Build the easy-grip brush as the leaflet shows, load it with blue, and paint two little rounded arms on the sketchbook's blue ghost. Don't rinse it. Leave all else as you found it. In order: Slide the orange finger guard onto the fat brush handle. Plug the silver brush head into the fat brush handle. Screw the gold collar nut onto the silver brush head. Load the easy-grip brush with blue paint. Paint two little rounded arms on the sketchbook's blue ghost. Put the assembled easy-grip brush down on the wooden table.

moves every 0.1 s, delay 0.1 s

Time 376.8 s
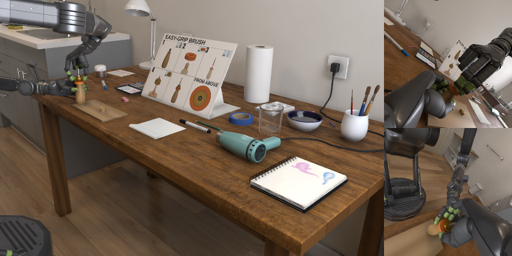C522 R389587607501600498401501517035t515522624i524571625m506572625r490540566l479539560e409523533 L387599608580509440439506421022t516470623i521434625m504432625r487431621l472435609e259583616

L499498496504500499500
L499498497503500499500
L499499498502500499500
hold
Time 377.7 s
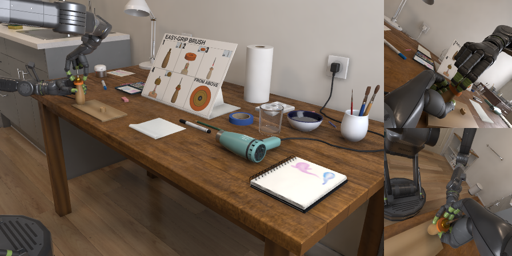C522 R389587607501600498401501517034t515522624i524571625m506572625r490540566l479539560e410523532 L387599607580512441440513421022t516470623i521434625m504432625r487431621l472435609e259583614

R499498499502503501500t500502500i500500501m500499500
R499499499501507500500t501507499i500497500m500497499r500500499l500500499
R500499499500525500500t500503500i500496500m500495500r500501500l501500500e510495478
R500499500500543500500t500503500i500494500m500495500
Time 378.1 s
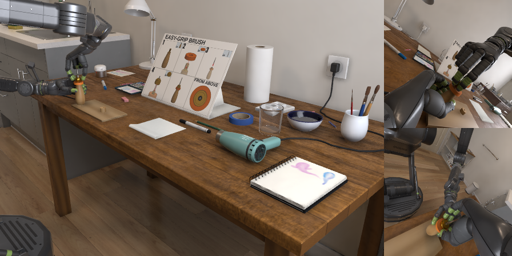C522 R388587607499600500403499523025t515527624i524568626m506567625r490540566l479539560e411524530 L387599607580512441440513421022t516470623i521434625m504432625r487431621l472435609e259583614

R499499499500547500500t500499500i500499500m500498500r500500501
R499499499500544500500t501507498i499498499m500499499r500500499l500500499e510478474
R499498500500540500500t502514496i499495498m500496498r500500497l500500497
R499498500500534500500t503518495i499492498m499494497
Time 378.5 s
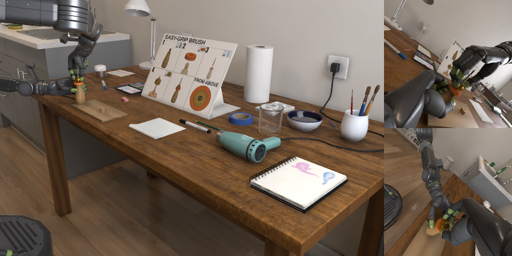C522 R389587607500600499434500575020t514529624i524565626m506563625r490540566l479539559e416518517 L387599607580512441440513421022t516470623i521434625m504432625r487431621l472435609e259583615

R499499500500530501500i499491497r500500497l501500497e502474496
R498498499500528501500t503516495i498489497m500493497r500500497e501483498
R498499499500529500500r500500497l501500498e501503495
R498499499500533500500m500494498r500500497l500500498e501522492
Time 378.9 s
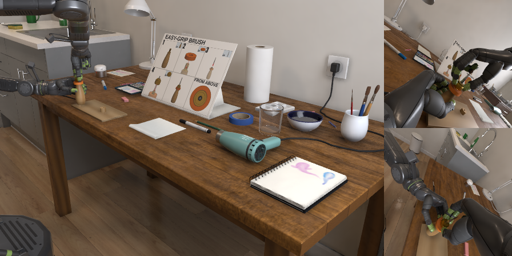C522 R389587607499600499473500596016t514532624i524565625m506561624r490540562l479539556e417508515 L387599607580512441440513421022t516470623i521434625m504432625r487431621l472435609e259583615

R499499500500537500500l500500498
R500499500500541500500r500501497l500500498
R500498501500548499500
R500498501499553499500e490518530
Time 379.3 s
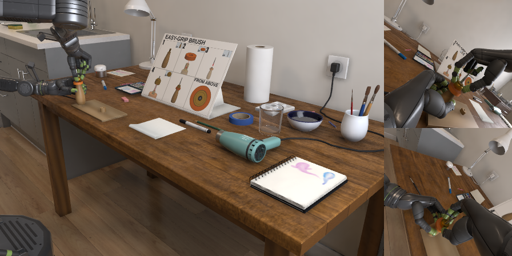C522 R388587607499600500524501597016t514532624i523565626m506561624r491540559l479539553e417517514 L387599607580512441440513421022t516470623i521434625m504432625r487431621l472435609e259583615

R499499500499556499500m500495498r499501499l500501499
R500499500499556499500e481515544
R500499500499557499500
R500499499499557500500r500501499l500501499e475514543
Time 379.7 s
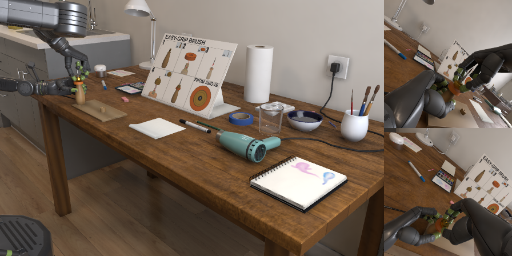C522 R388587607499600500585501553016t514532624i523564626m506560624r490542557l479540552e411524528 L387599607580512441440513421022t517469623i521433625m504432625r487432621l472435609e259583615

R499499498498557500500e475499543 Lt499479493i499516495r501503499
R499499498498557500500e475482544
R500499499498556500500e476474540
R500498499498550500500t503510497i499493498m500497499e478477532
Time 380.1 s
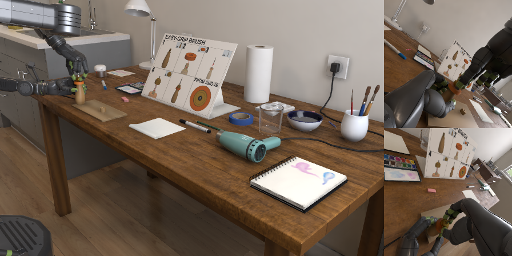C522 R388587607499600501597502476016t514532624i523564626m506560624r490542556l478541551e402524545 L387599607580512441440513421022t517469623i521433625m504432625r488432621l472435609e259583615

R500498499498530500500t501502500i500499500m500499500
R500498498499514500500t500499500i500501500m500501500
R500499497499507500500i500502500m500502500e497497504
R500499498500496500500t501499500i500503500m500503500e500487502
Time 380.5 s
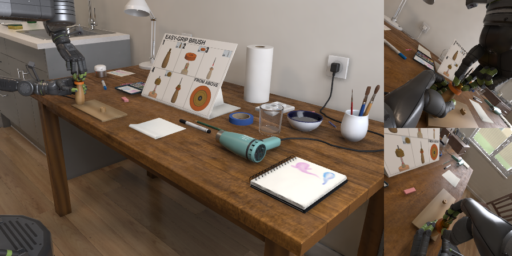C522 R389587607500600500574500433019t513529624i524565626m506561624r490542556l478541551e396518554 L387599607580512441440513421022t517469623i521433625m504432625r488432621l472435609e259583615

R500498499500472500500t501499500i500503500m500503500e508480494 Lt498479493m501508497r500502500
R500498499500452501500t502494500i500505500m500507500r500499502l500499501
R500499498500444501500t502494500m500507501r500499504l500499503
R500499498500444500500t502494500l501499506
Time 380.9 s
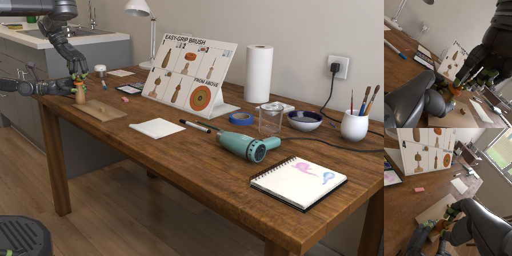C522 R389587608499600500596501472029t514525624i524570626m506567624r490542557l478540552e401511548 L387599607580512441440513421022t516470624i521434625m504432625r488432621l472435609e259583615

R500499499500443500500t501498500r500499506l501499505 Lt500477491i499513495m500507497
R500499499501442500500m500501500l500500503e523484462
R500499499501442500500t500501500r500499505l500500502
R500499499501443501500r500500502l500500502e519486458
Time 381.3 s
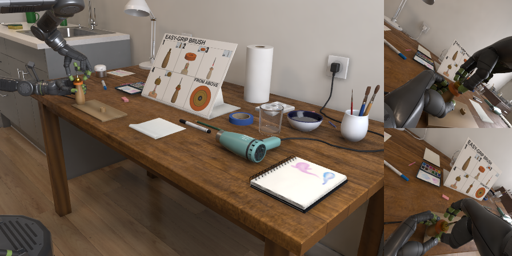C522 R389587607500600499590501543035t515521624i524571626m506571625r490540563l479539557e408506538 L387599607580512441440513421022t515470623i520434625m504432624r488432621l472435609e259583615

R500498499501444501500r500500502
R500498499501447501500e508483473
R500499499501457501500
R500499500501466501500e495475502
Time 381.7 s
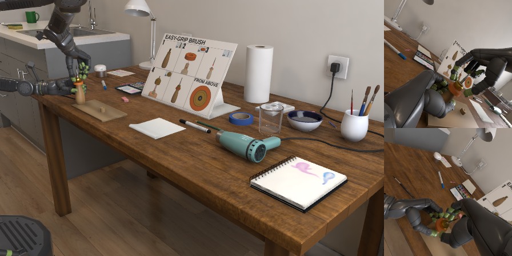C522 R388587607500600499530501595034t515522624i524571626m506571625r490540566l478539559e414500523 L387599607580512441440513421022t515470623i520434625m504432624r488432621l472435609e259584614

R498499500500470501500
R499498500500475501500e480460526 L499499500
R500499500500484501500e483473521
R501497502502490500500e490487512
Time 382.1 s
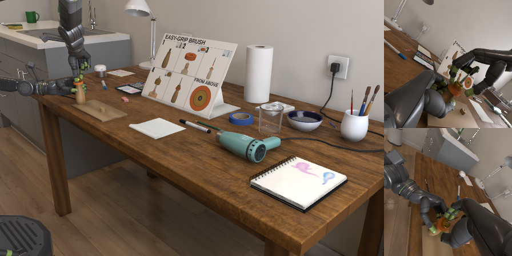C522 R388588606499600499486501599034t515522624i524571626m506571625r490540566l478539559e410486528 L387599607580512441440513421022t515470623i520434624m504432624r488432621l472435609e259583615

R499498502502492499500e503507498
R499499501501493499500
R501500498500493500500
R501498499500493500500
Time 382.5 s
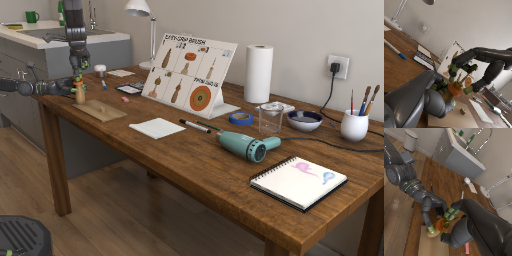C522 R388587607500600500473500596034t515522624i524571626m506571625r490540566l478539559e410487528 L387599607580512441440513421022t515470623i520434624m504432624r488432621l472435609e259583615

R500499499500492500500
R499499500500492500500 Lt501478492
R499499499500493500500e506522491
R499499500500493500500
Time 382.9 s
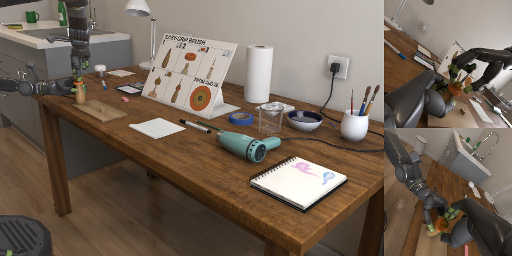C522 R389587607499600500463500593034t515522624i524571626m506571625r490540566l478539559e414497522 L387599607580512441440513421022t515470623i520434624m504432624r488432621l472435609e259583615

R500499499500492500500
R499499499500492500500
R499499499500493500500e502515496
R499499500500493500500
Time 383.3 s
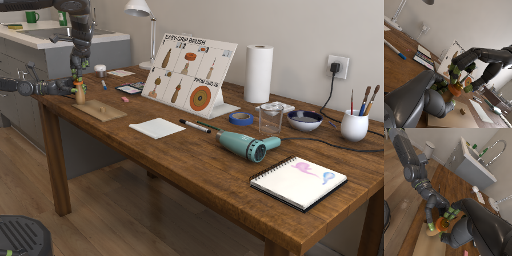C522 R388587607500600500453500588034t515522624i524571626m506571625r490540566l478539559e416504519 L387599607580512441440513421022t516470623i520434624m504432624r488432621l472435609e259583615

R499499500500484500500e501528497
R499499500500468500500e497543504
R499500499500456500500
R499499500501448501500
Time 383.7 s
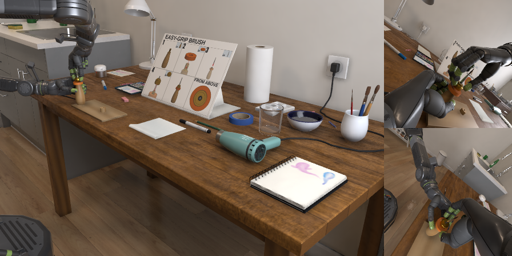C522 R389587607500600500432500573034t515522624i524571626m506571625r490540566l478539559e416516518 L387599607580512441440513421022t516470623i520434624m504432624r488432621l472435609e259583615

R499499500501444500500
R498499500500442500500e475505553
R498498501500448500500
R498498501500467500500
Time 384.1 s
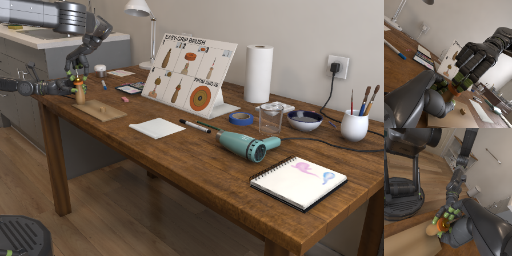C522 R389587606499600501400499505034t515522624i524571626m506571625r490540566l478539559e409523535 L387599607580512441440513421022t516470623i520434624m504432624r488432621l472435609e259583615

hold
R501499498
hold
R500499499500500499500
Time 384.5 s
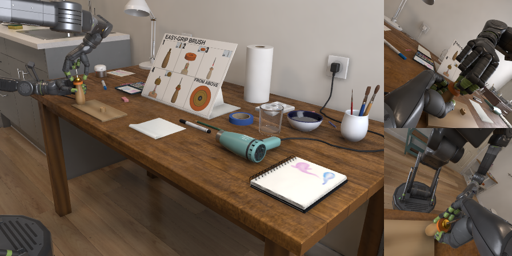C522 R388587607498600500403498476034t515522624i524571626m506571625r490540566l478539559e404523543 L387599607580512441440513421022t516470623i520434624m504432624r488432621l472435609e259584614

Ri500499500
R499499501499500498500t500506500i500494500m500494500
R498500501497502496500t500511500m500490500
R498500501497503496500i500494500m500495500
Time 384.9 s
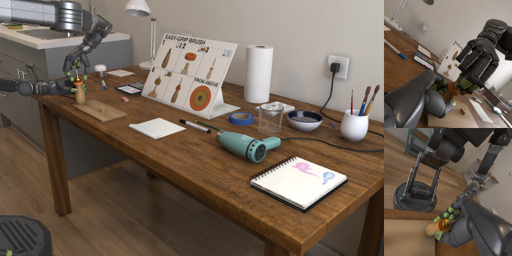C522 R389587607499600500403499476031t515523624i524569626m506570625r490540566l478539559e404523543 L387599607580512441440513421022t516470623i520434624m504432624r488432621l472435609e259584615

R499500500499504498500t500504500i500494500m500501500
R500500499500517499500t500501499i500497499m500498499e509497485
R500500498501537498500t500508497i499495498m500493498r500500498l501500499
R501499497502551498500t501513496i499494498m500492498r500500497l501500497e527495452
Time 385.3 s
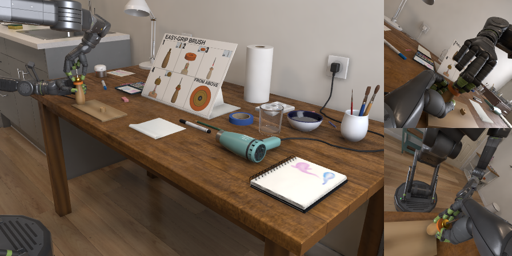C522 R388587607503600497401502487020t515530624i524564626m506566625r490540566l478539559e405522542 L387599607580512441440513421022t516470623i520434624m504432624r488432621l472435609e259583615

R501499497503556499500t502514496i499493498r500500497
R501499498503552499500t502516495i499492498m500492497r500500497l501500497e519488457
R500499499502546499500t502516495r500500497e513478469
R499499500502541499500r500500497l500500498
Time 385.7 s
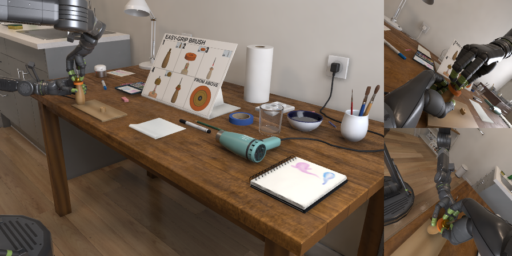C522 R388588607504600497418505557017t515532624i524563625m506564625r490540563l479539556e414519523 L387599607580512441440513421022t516470623i520434624m504432624r488432621l472435609e259583615

R499499499502537499500i498492497r500500497l500500498
R499499499502532499500e501471496
R499499499501528499500r500501497l500501498e500481499
R498499499500527499500t502514496i499493498e501499496
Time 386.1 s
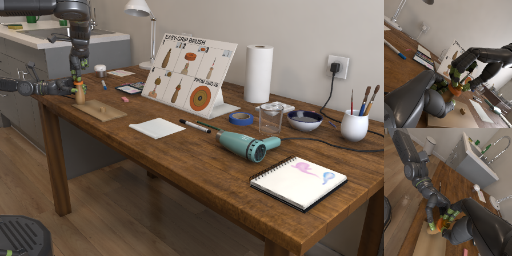C522 R388588607503600497459504591017t516532624i524563625m506564625r490540559l479539553e416508518 L387599607580512441440513421022t516470623i520434624m504432624r488432621l472435609e259583615

R498499499500532499500t501510497i499495499m499494498e502517493
R499499499501536499500t501511497i499494499r499501499l500501499
R500499499502539499500t502513496i498493498m500493497
R500499500502545498500t502515495i498492497m500492496r500501499l500501499
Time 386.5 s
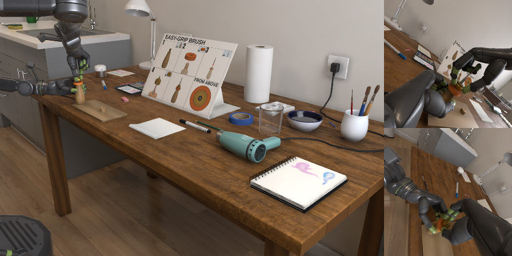C522 R388588606503600496502504600018t516532624i524564625m506564625r490541557l479541552e417511516 L387599607580512441440513421022t516470623i520434624m504432624r488432621l472435609e259583615

R499499501502552498500i499491497m500491497r500501499e491520526
R499499501502556498500m500492497r500502499
R498499501502556498500e481516543
R498499501501557497500
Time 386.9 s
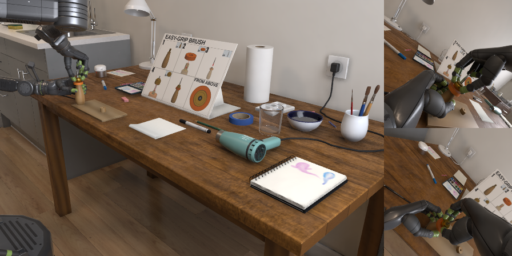C522 R388588607502600497567500575017t516532624i524564625m506563625r490542556l478542551e413520525 L387599607580512441440513421022t516470623i520434624m504432624r488432621l472435609e259583615

R498499500501557498500e473515545
R499499500501556498500e473505543
R499499499500556498500e473491542
R499499499500556498500e473480540 Lt502478493i501513497m500507498r500503499
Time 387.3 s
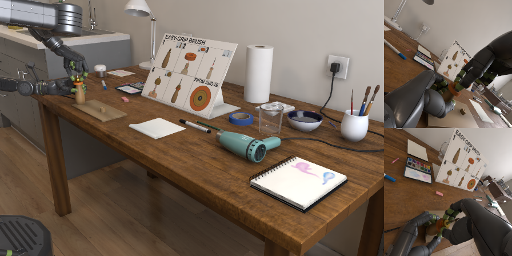C522 R388588607503600498600497503017t516532624i524563625m506563625r490543556l478542551e404525543 L387599607580512441440513421022t516470623i520434624m504432624r488432621l472435609e259583615

R499499500501553498500t500513496i498494498m500494497e474477534
R500499500501537499500t500505499i499498499m500498499e482485522
R500498499501519499500t500499500i500501500m500501500
R500499498500508500500m500501500
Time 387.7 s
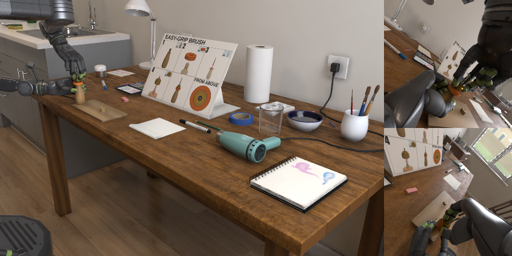C522 R388588608503600497578495437018t516531624i524564625m507564625r490543556l478542551e394518556 L387599607580512441440513421022t516470624i522434625m504432625r488432621l472435609e259583615

R500499499500502500500t501498500i500501500m500501500e498494502
R500499499500482501500t501498500i500502500m500502500e505482497
R500499499499458501500t500495500i500505500m500505500r500499501l500500501
R500499498498445502500t499494500i500505500m500505500r500498504l500499504
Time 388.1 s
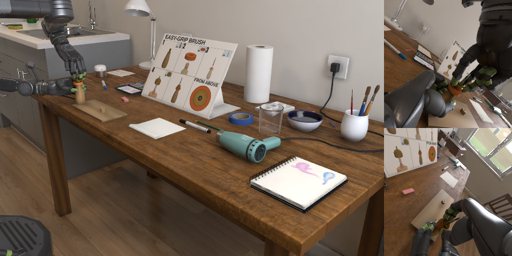C522 R388588608503600497579496439022t516529624i524566625m507566625r490543556l478542551e394515557 L387599607580512441440513421022t516470624i522434625m504432625r488432621l472435609e259583615

R500498498498443502500m500504500r500499503l500499503
R500498498499444502500r500499506l501498505
R500498498499443502500l500500503e525480464
R500499498498443502500l500500503
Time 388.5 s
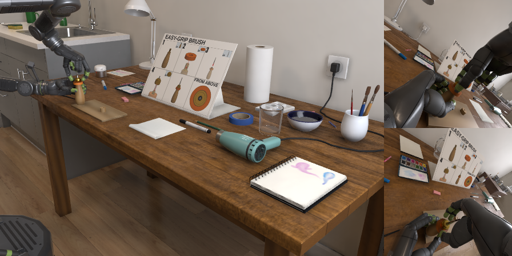C522 R388588607503600497597498525033t515523624i524571625m507571625r490541562l478540556e405505543 L387599607580512441440513421022t516470624i522434625m504432625r488432621l472435609e259583615

R500498498498442501500i499501500r500500502l500500502e521482460
R500499498499442502500r500500502
R500499499499444503500e513482466
R501499499499451502500r500499501l501500501
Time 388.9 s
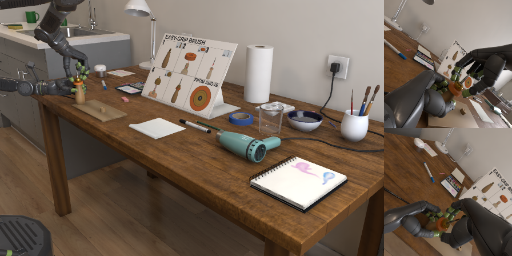C522 R387588607504600496546502589034t515523624i523571625m507571625r490541565l478540558e412498527 L387599607580512441440513421022t516470624i522434625m504432625r488432621l472435609e259583615

R501498500500458502500r500499501e496472496
R500499500499463502500l500499501
R500498501499472502500l500499501e479462523
R502497503500482501500e482475520
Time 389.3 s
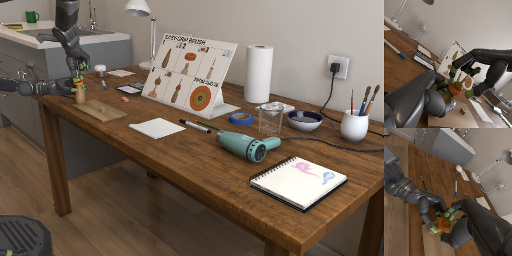C522 R387588606503600496493504600034t515523624i523572625m507571625r490540566l479540559e410488528 L387599607580512441440513421022t516470624i522434625m504432625r488432621l472435609e259583615

R503498502501489500500e495493505
R502498501501490500500e508511492
R499499499500490500500
R499499499500489500500
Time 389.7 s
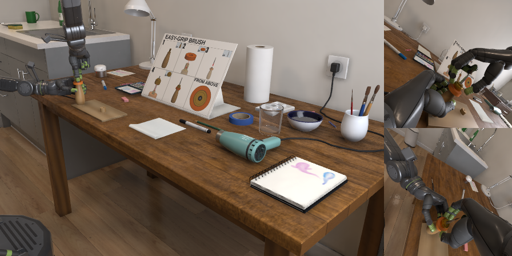C522 R388588607503600497472504596034t515523624i523572625m507571625r490540566l479539560e407484531 L387599607580512441440513421022t516470624i522434625m504432625r488432621l472435609e259583615

R499499499500489500500
R500499499499490501500
R499499499499490501500
R499499499500490500500 Lt501477492i499513496
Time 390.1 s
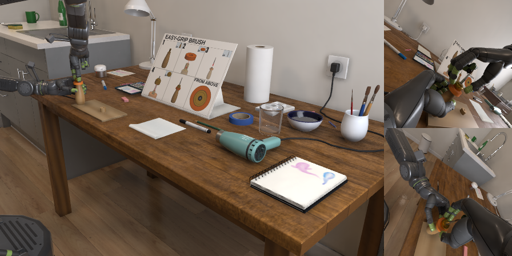C522 R388588607503600497458504591034t515523624i523572625m507571625r490540566l479539560e413495524 L387599607580512441440513421022t516470624i522434625m504432625r488432621l472435609e259583615

R499499500500489500500
R500499500499479500500
R499499500499466501500e501542502
R500499500499458502500
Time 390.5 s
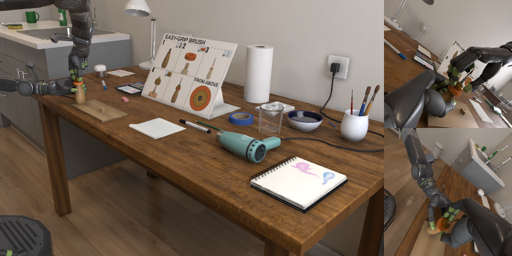C522 R388588607504600497441505580034t515523624i523572625m507571625r490540566l479539560e415504522 L387599607580512441440513421021t516470624i521434625m504432625r488432621l472435609e259583615

R500500500499451502500
R499499501498446501500
R498499501498442501500
R498498500498447501500e471505551
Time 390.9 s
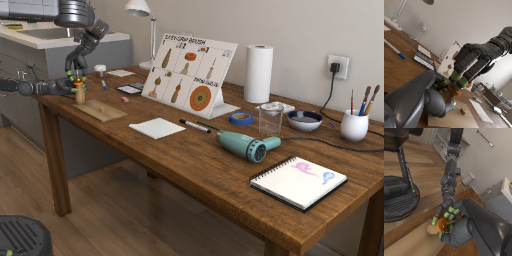C522 R389588607503600498403504525034t515523624i523572625m507571625r490540566l479539560e411518532 L387599607580512441440513421021t516470624i521434625m504432625r488432621l472435609e259583615

R498499499498468501500
R499498499499488500500
hold
R501499499
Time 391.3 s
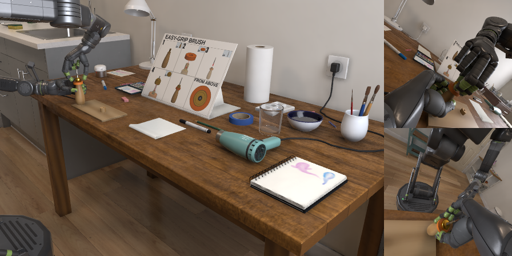C522 R388588607502600497403501476034t515523624i523572625m507571625r490540566l479539560e403519545 L387599607580512441440513421021t516470624i521434625m504432625r488432621l472435609e259583615

R500499500500500499500
Rt500502500i500498500m500497500
R499500500500501499500t500508500i500492500m500491500
R499500500500503500500t500501500i500499500m500499500
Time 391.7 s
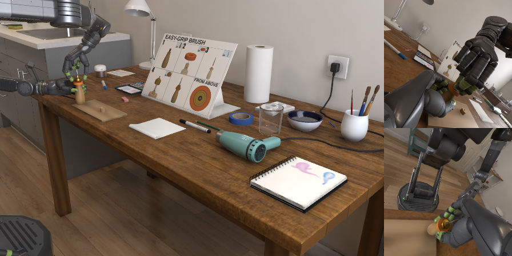C522 R388587607503600497403502476033t515523624i523571625m507571625r490540566l479539560e403519545 L387599607580512441440513421021t516470624i521434625m504432625r488432621l472435609e259583615

R500500500500504500500t500506499i500498500m500498499r500500499l500500499
R500500500500509500500t501512497i500495499m499495498r500500497l501500497
R500500499501527499500t501517495i499491498m499491497
R500500498501545499500t501513496r500500497l501501497e525495461
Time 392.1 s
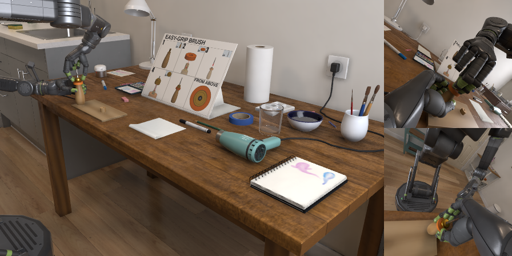C522 R388588607503600497402502483020t515531623i523566625m506565624r490540565l479539559e403520544 L387599607580512441440513421021t516470624i521434625m504432625r488432621l472435609e259583615

R501499497501554499500t502513496i499493498r500500497l501500497
R501499497501554499500t502512497m500495499r500500497l500500498e522485455
R500499498501550499500t502513497i499492498r500500497l500500498
R499499499501545499500r500501497l500500498e509473477
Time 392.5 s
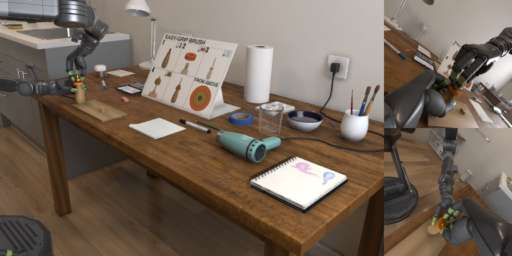C522 R389588607502600495414504550017t515532623i524565625m506563624r490540561l479539555e413516527 L387599607580512441440513421021t516470624i521434625m504432625r488432621l472435609e259583615

R499499500501538499500e504467488
R499499499501528500500r500501498l500501498
R499499499501521500500e497471503
R499499499501519499500
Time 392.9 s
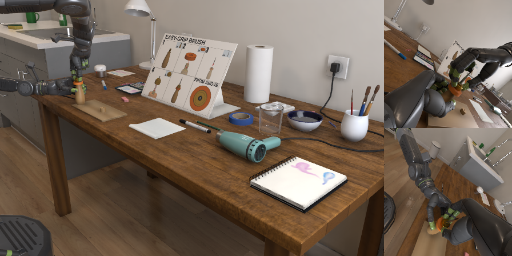C522 R388588607501600496452504588017t515532624i524565625m506563624r491541558l479540553e415505521 L387599607580512441440513421021t516470624i521434625m504432625r488432621l472435609e259584615

R500499500500518499500t503513496m500495498r499501499l500501499
R499499499500518500500e490475514
R499499498500519500500e495488506
R498499498500522500500r500502499l500501500e504508494
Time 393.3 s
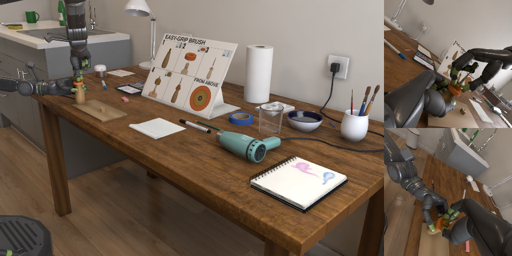C522 R388588607501600496477504597017t515532624i524565625m506563624r490541556l478541551e412492526 L387599607580512441440513421021t516470624i521434625m504432625r488432621l472435609e259583615

R499499499500524500500e510527486 Le500499500
R500499500501526499500e511536484
R501499500501527499500
R500499500500535499500
